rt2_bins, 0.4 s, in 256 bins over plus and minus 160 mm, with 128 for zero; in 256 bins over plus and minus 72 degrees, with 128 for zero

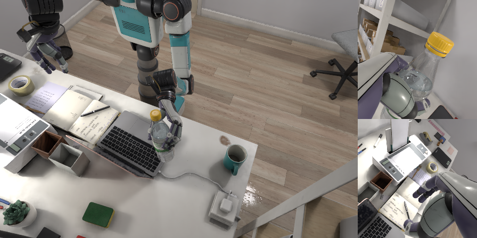R 528 21 413, 3 28 -96, 6 -96 -28, 45, tips 15 18 121, 24 78 123, 7 77 123, -9 31 78, -18 32 70. L 553 360 269, 90 -14 -40, -23 -96 -18, 42, tips 15 -21 122, 21 -81 123, 5 -77 123, -13 -82 119, -28 -81 107. Camera 842 544 898, -52 -21 -83, -40 92 2

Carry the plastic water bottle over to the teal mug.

0 119 117 114 135 140 88 124 128 125 128 128 128 128 128 130 129 128 128 128 128 128 128 116 58 115 138 129 121 180 128 128 128 128 128 128 128 128 128 128 128 128 128 128 128
